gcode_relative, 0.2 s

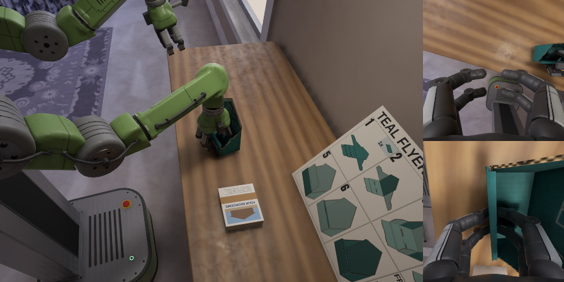R 532 -12 761, 4 1 -100, 99 13 5, 3, tips 18 -9 143, 18 10 142, -18 10 143, -18 -9 143. L 470 250 954, 21 1 -98, 15 -99 2, 23, tips 19 19 130, 18 -19 130, -18 -19 131, -18 19 130. Base. Camera 369 -500 1406, 19 60 -78, 96 -28 1

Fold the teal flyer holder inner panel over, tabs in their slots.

T1 G91 G1 X4.3 Y-4.3 Z-2.9 A-0.2 B0.1 C-3.5 S0.0
T2 G91 G1 X0.0 Y0.0 Z0.0 A0.0 B0.0 C0.0 S22.6
